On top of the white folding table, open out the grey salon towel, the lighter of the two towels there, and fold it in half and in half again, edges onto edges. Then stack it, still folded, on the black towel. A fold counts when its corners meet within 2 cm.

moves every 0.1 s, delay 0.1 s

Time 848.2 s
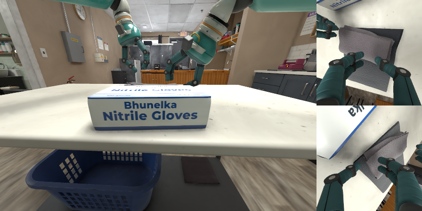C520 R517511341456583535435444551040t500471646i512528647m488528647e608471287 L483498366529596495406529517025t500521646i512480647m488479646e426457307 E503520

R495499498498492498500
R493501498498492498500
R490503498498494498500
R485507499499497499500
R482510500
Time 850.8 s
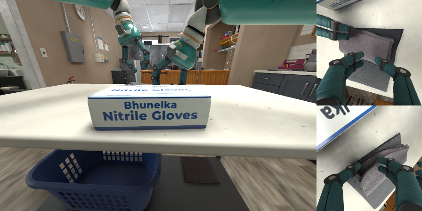C520 R506515343455585526426448543040t500471646i512528647m488528647e598474293 L483498366529596495406529517025t500521646i512480647m488479646e426457307 E503520

R505495493500503500500
R508495495500504500500
R510494496500505500500
R511494497500505500500
R511494498500505500500
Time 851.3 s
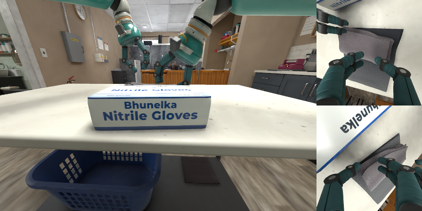C520 R509512339456585529429448547040t500471646i512528647m488528647e601472291 L483498366529596495406530517025t500521646i512480647m488479646e426457307 E503520

R511494498500506500500
R511494498500505500500
R507497498500503500500
hold
R500500500
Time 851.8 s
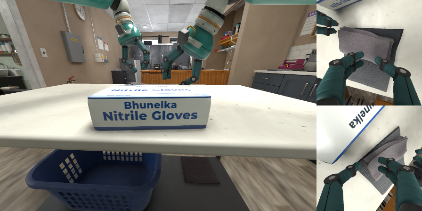C520 R515509338459585533433448553040t500471646i512528647m488528647e606470289 L483498366529596495406529517025t500521646i512480647m488479646e426457307 E503520

hold
R500499500500500499500t500505500i500496500m500496500
R501498502497501497500i500495500m500495500
R501497504494503494500t500501500i500499500m500499500
R502496504493504492500t500505498i500496499m500497499
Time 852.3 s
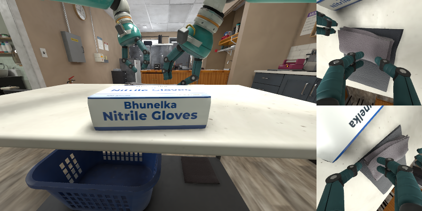C520 R515509339462587531432451555033t500475646i512525647m488525647e605469289 L483498366529596495406529517025t500521646i512480647m488479646e426457307 E503520

R503496504493504492500t500501500i500499500m500499500
R503496505493504492500t500506499i500496499m500496499
R502497505493504492500t500509498i500493499m500493499
R501502505492504492500t500499500i500500501m500500501
R500506505492504492500i500502501
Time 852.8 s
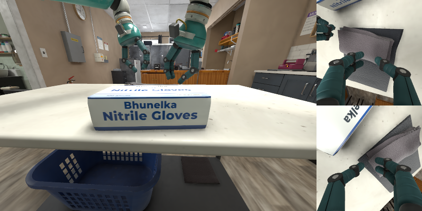C520 R517507341478595521431470566021t500482644i512520646m488520646e596464295 L483498366529596495406529517025t500521646i512480647m488479646e426457307 E503520

R500508506493504493500m500503501
R500509506493504493500t500497501
hold
R500502501
R501500500500500500500
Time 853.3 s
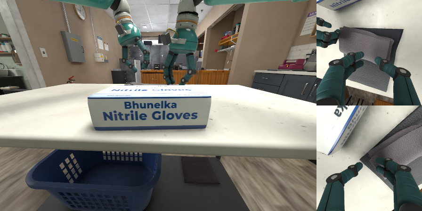C520 R515513343489599511432485572030t500476645i512523647m488523647e584465298 L480501365529596495406529517025t500521646i512480647m488479646e424459306 E503520

hold
hold
R500503500
R500505499
R501506499
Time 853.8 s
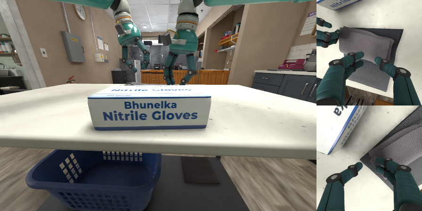C520 R515513343490599511432485572030t500476645i512523647m488523647e584465298 L480501365529596495406529517025t500521646i512480647m488479646e424459306 E503520

R501506499
R501506499
R500505499
R500505499
R500506499
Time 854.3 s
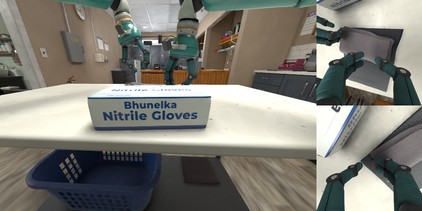C520 R518514343489599511433485572030t500476645i512523647m488523647e587464298 L483498366529596495406529517025t500521646i512480647m488479646e426457307 E503520

R501506499
R501506499
R501506499500500499500
R501506499
R500504499
